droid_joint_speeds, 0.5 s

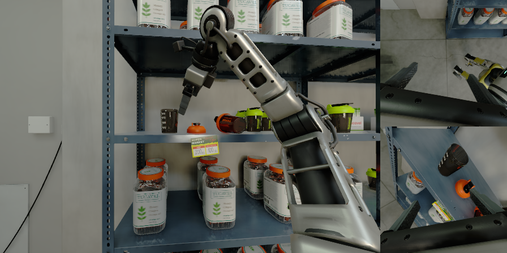R joints 168 52 -107 85 -92 109 -9, 373 -388 1406, 69 -36 -63, 19 -75 63, 110. L joints 150 45 -97 75 -48 112 -14, 369 232 1330, 21 -29 -93, -86 -51 -4, 110. Torso joints 373. Camera 98 -68 1320, 65 -76 0, -76 -65 0

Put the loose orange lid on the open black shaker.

[-0.14, 0.15, 0.31, -0.03, -0.36, -0.01, 1.08, 0.00, 0.00, 0.00, 0.00, 0.00, 0.00, 0.00, 0.00, 0.00, -0.001]
